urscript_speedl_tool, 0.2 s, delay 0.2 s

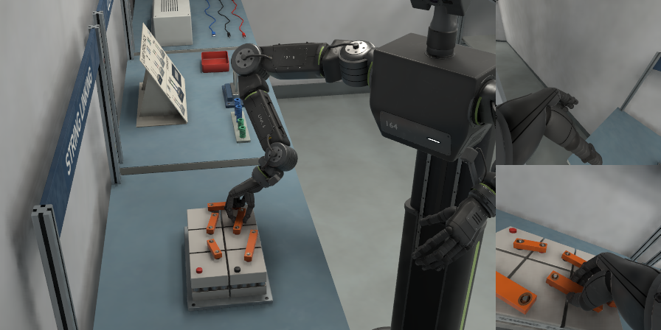R -44 1009 1422, -10 94 -32, -99 -5 15, 15, tips 13 25 105, 20 52 106, 5 52 105, -8 34 52, -18 33 47. L 297 716 937, -72 64 28, 31 -6 95, 81, tips 13 10 103, 18 -89 104, 3 -89 105, -11 -90 102, -24 -88 86. Base. Camera 1112, -1 51 86, 100 2 0

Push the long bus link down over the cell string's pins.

speedl(in_tool([-0.001, 0.001, -0.001, 0.00, 0.00, 0.00]), a=5) # right
rq_move(255) # right
set_thumb([-0.001, -0.008, 0.001]) # right
set_index([0.000, 0.006, 0.001]) # right
set_middle([0.000, 0.002, -0.001]) # right
set_ring([0.000, 0.005, -0.009]) # right
set_little([-0.002, -0.001, -0.011]) # right
speedl(in_tool([-0.001, -0.002, 0.000, 0.00, 0.00, 0.00]), a=5) # left
rq_move(0) # left
set_thumb([0.000, 0.000, 0.000]) # left
set_index([0.000, 0.000, 0.000]) # left
set_middle([0.000, 0.000, 0.000]) # left
set_ring([0.000, 0.000, 0.000]) # left
set_little([0.000, 0.000, 0.000]) # left
set_base([0.000, 0.000, 0.00])
